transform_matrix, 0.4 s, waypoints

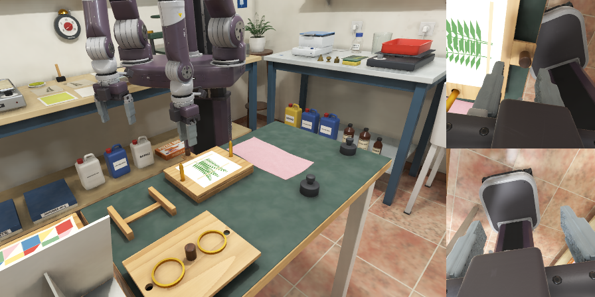R 328 -122 160, 0 0 -100, 0 -100 0, 94. L 304 111 93, 0 0 -100, -53 -85 0, 40. Base. Camera 1038 473 490, -83 -28 -48, -29 96 -5
right matrix: 1.000 0.000 -0.002 0.328 0.000 -1.000 0.000 -0.122 -0.002 0.000 -1.000 0.160; gripper: 0.094
left matrix: 0.847 -0.532 0.004 0.304 -0.532 -0.847 -0.001 0.111 0.004 -0.001 -1.000 0.093; gripper: 0.040
base: 0.000 0.000 0.000

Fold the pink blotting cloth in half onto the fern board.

right matrix: 1.000 0.000 -0.003 0.328 0.000 -1.000 0.000 -0.122 -0.003 0.000 -1.000 0.160
left matrix: 0.847 -0.532 0.002 0.299 -0.532 -0.847 -0.006 0.164 0.005 0.004 -1.000 0.120
